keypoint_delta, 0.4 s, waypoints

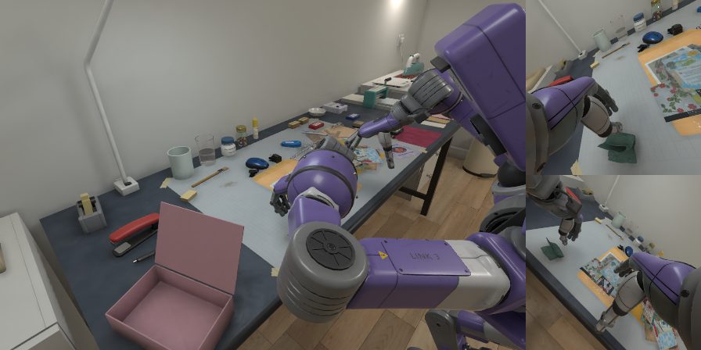R 280 364 681, 1 100 0, -87 1 50, 96, tips 15 -12 123, 21 106 124, 4 106 125, -13 107 122. L 65 458 595, 7 100 7, 86 -2 -51, 22, tips 15 -28 124, 21 -65 125, 4 -65 125, -13 -65 122. Camera 526, -2 51 86, 100 4 0

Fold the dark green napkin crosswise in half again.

R500500500t500500500i500500500m500500500r500500500 L506504503488501523485499487t500500500i500500500m500500500r500500500
